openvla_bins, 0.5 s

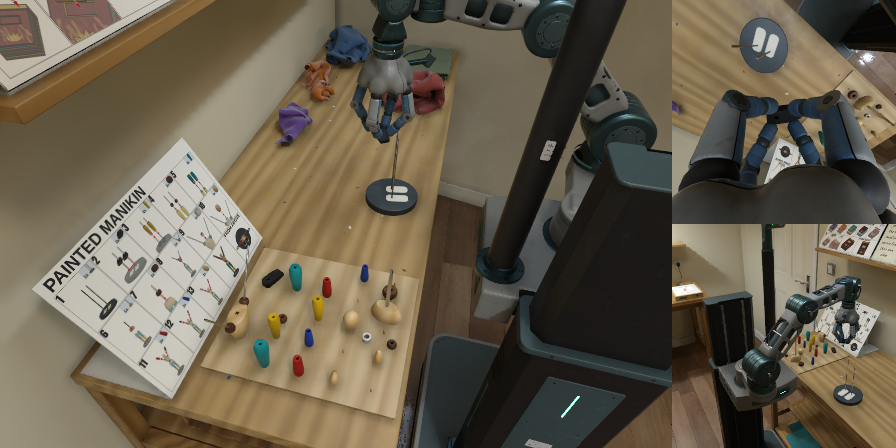R 98 -210 944, 0 73 68, -43 62 -66, 25, tips 0 -24 157, 21 0 155, 0 21 156, -26 0 156. Base. Camera 758, 0 -73 -68

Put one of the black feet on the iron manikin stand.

145 110 144 128 77 79 17 128 128 128 128 128 128 128 128 128 128 128 128 128 128 128
